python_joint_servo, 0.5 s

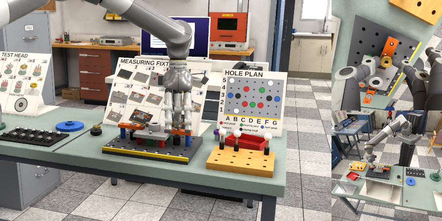R joints -21 61 -40 72 15 73 88, 723 -34 85, -5 -6 -100, -63 -77 8, 23, tips 0 -25 175, 30 95 177, 0 21 178, -30 95 176. Torso joints 862. Base. Camera -61 -912 440, 62 74 -26, 77 -64 1
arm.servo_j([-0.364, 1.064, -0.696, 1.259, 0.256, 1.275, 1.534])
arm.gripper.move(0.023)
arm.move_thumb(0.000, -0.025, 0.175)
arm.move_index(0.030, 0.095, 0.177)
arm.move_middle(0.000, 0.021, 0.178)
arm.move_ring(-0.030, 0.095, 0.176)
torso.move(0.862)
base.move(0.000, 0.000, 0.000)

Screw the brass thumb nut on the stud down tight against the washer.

arm.servo_j([-0.411, 1.169, -0.905, 1.210, 0.449, 1.476, 2.381])
arm.gripper.move(0.008)
arm.move_thumb(0.000, -0.011, 0.171)
arm.move_middle(0.000, -0.001, 0.169)
